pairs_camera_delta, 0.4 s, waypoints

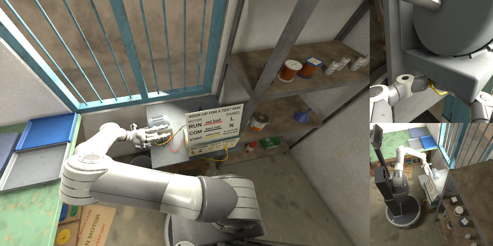R -178 119 923, 67 25 70, 69 -57 -45, 6, tips 0 -17 158, 30 126 155, 0 13 161, -30 126 156. Base. Camera 870, 0 -58 -81

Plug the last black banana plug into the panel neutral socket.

position x=-17 y=+4 z=-33 grip=+14 thumb thumb_x=+0 thumb_y=-6 thumb_z=+0 index index_x=+0 index_y=-1 index_z=+1 middle middle_x=+0 middle_y=+7 middle_z=+0 ring ring_x=+0 ring_y=-1 ring_z=+1 | base forward=+0 left=+0 turn_left=+0.0
